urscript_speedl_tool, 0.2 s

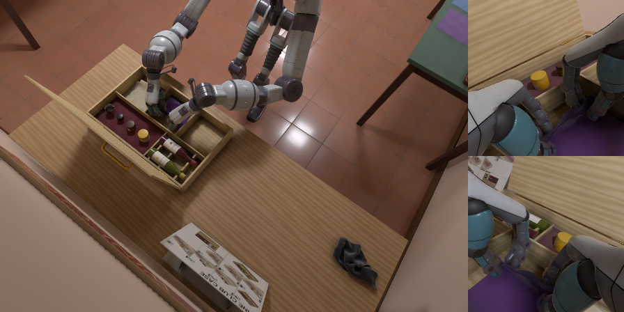R -255 1331 818, 24 96 -12, -41 -1 -91, 8, tips 21 45 153, 30 77 154, 6 71 154. L -177 1330 760, -18 97 18, 76 2 65, 16, tips 21 -40 153, 30 -77 155, 6 -76 155. Base. Camera 2197, 7 91 40, 100 -8 0

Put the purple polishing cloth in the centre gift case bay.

speedl(in_tool([0.003, -0.007, -0.005, -0.29, -0.03, -0.04]), a=5) # right
rq_move(237) # right
set_thumb([0.000, 0.000, 0.000]) # right
set_index([0.000, 0.000, 0.000]) # right
set_middle([0.000, 0.000, 0.000]) # right
speedl(in_tool([0.004, 0.005, -0.002, 0.28, -0.01, 0.01]), a=5) # left
rq_move(220) # left
set_thumb([0.000, 0.000, 0.000]) # left
set_index([0.000, 0.000, 0.000]) # left
set_middle([0.000, 0.000, 0.000]) # left
set_base([0.000, 0.000, 0.00])
